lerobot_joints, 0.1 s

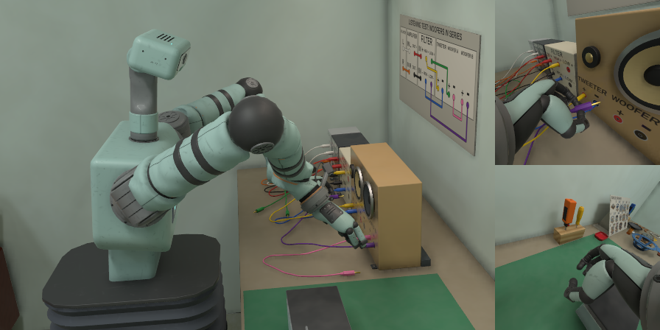R joints 128 58 -122 128 -141 87 -33, 493 -179 995, 38 25 -89, 45 -89 -6, 12, tips 14 23 90, 14 56 92, 5 37 62. L joints 98 68 -118 126 53 -94 -145, 520 276 901, 62 -23 -75, -35 -94 0, 2, tips 15 -28 90, 16 -47 91, 5 -38 53. Torso joints 229. Base. Camera 288 -1239 1562, -1 94 -33, 100 -2 -9
{"right_j1.pos": 128.1, "right_j2.pos": 58.0, "right_j3.pos": -121.7, "right_j4.pos": 128.0, "right_j5.pos": -141.1, "right_j6.pos": 87.0, "right_j7.pos": -32.7, "right_grip.pos": 14, "right_thumb_x.pos": 14.2, "right_thumb_y.pos": 22.5, "right_thumb_z.pos": 90.1, "right_index_x.pos": 14.4, "right_index_y.pos": 56.5, "right_index_z.pos": 91.8, "right_middle_x.pos": 5.4, "right_middle_y.pos": 36.9, "right_middle_z.pos": 62.0, "left_j1.pos": 98.2, "left_j2.pos": 68.4, "left_j3.pos": -117.8, "left_j4.pos": 125.7, "left_j5.pos": 53.5, "left_j6.pos": -93.9, "left_j7.pos": -145.3, "left_grip.pos": 3, "left_thumb_x.pos": 15.1, "left_thumb_y.pos": -27.6, "left_thumb_z.pos": 90.3, "left_index_x.pos": 16.0, "left_index_y.pos": -47.3, "left_index_z.pos": 90.8, "left_middle_x.pos": 5.4, "left_middle_y.pos": -37.7, "left_middle_z.pos": 52.7, "t1.pos": 228.7, "forward.pos": 0.0, "left.pos": 0.0, "turn_left.pos": 0.0}

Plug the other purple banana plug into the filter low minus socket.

{"right_j1.pos": 128.1, "right_j2.pos": 58.0, "right_j3.pos": -121.7, "right_j4.pos": 127.9, "right_j5.pos": -141.1, "right_j6.pos": 87.0, "right_j7.pos": -32.8, "right_grip.pos": 15, "right_thumb_x.pos": 14.2, "right_thumb_y.pos": 22.3, "right_thumb_z.pos": 90.1, "right_index_x.pos": 14.3, "right_index_y.pos": 56.6, "right_index_z.pos": 91.8, "right_middle_x.pos": 5.4, "right_middle_y.pos": 37.0, "right_middle_z.pos": 62.2, "left_j1.pos": 98.4, "left_j2.pos": 73.6, "left_j3.pos": -118.8, "left_j4.pos": 127.5, "left_j5.pos": 56.8, "left_j6.pos": -97.4, "left_j7.pos": -142.2, "left_grip.pos": 0, "left_thumb_x.pos": 16.1, "left_thumb_y.pos": -38.9, "left_thumb_z.pos": 84.4, "left_index_x.pos": 17.4, "left_index_y.pos": -37.4, "left_index_z.pos": 85.1, "left_middle_x.pos": 5.5, "left_middle_y.pos": -37.7, "left_middle_z.pos": 52.8, "t1.pos": 228.6, "forward.pos": 0.0, "left.pos": 0.0, "turn_left.pos": 0.0}
